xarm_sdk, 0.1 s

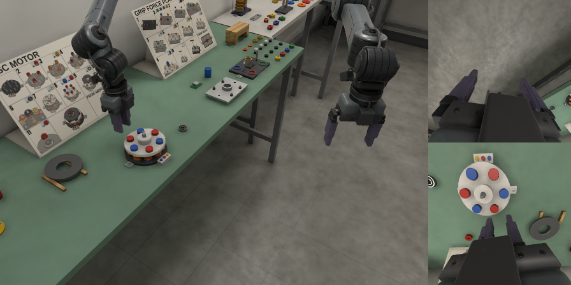R 384 -452 113, 0 0 -100, 91 -40 0, 30. L 570 169 228, 0 0 -100, 0 -100 0, 94. Base. Camera 1244 -185 788, -76 2 -65, 0 100 3
right.set_servo_cartesian([384.2, -452.2, 113.0, -180.0, 0.1, 66.2])
right.set_gripper_position(268)
left.set_servo_cartesian([569.9, 169.0, 228.4, -180.0, 0.0, 0.0])
left.set_gripper_position(850)
base.move(0.0, 0.0, 0.0)

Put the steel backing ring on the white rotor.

right.set_servo_cartesian([396.4, -484.2, 118.0, -180.0, 0.1, 64.9])
right.set_gripper_position(415)
left.set_servo_cartesian([569.9, 168.8, 228.4, -180.0, 0.0, 0.0])
base.move(-0.2, -0.1, 0.0)
